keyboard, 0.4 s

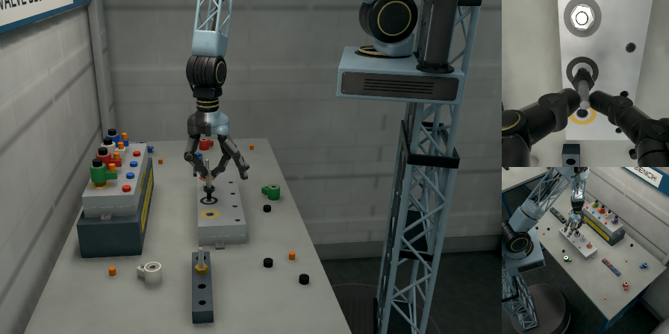R -110 527 1215, 1 100 -1, 100 0 7, 7, tips 0 -17 175, 30 103 173, 0 13 177, -30 94 176. Base. Camera 684, 0 39 92, 100 -1 0

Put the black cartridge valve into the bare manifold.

> f7 s1 x7
